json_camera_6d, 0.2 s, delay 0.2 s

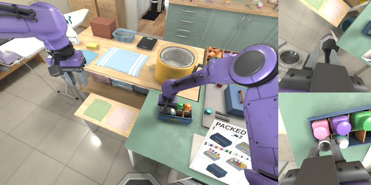R 152 105 758, 0 62 79, 99 13 -10, 36. L -226 -40 474, 1 62 79, 100 -1 0, 35. Base. Head 0 52. Camera 739, 0 -62 -79
{"right": {"position": [0.152, 0.105, 0.758], "rotation": [0.166, -0.775, 0.609, 0.986, 0.132, -0.101], "gripper": 0.036}, "left": {"position": [-0.226, -0.040, 0.474], "rotation": [-0.004, -0.788, 0.616, 1.000, -0.007, -0.003], "gripper": 0.035}, "base": [0.000, 0.000, 0.000], "head": [0.000, 0.907]}

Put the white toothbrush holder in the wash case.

{"right": {"position": [0.152, 0.107, 0.761], "rotation": [0.162, -0.776, 0.609, 0.987, 0.129, -0.098], "gripper": 0.026}, "left": {"position": [-0.226, -0.040, 0.474], "rotation": [-0.004, -0.787, 0.616, 1.000, -0.007, -0.003], "gripper": 0.035}, "base": [0.000, 0.000, 0.001], "head": [0.002, 0.908]}
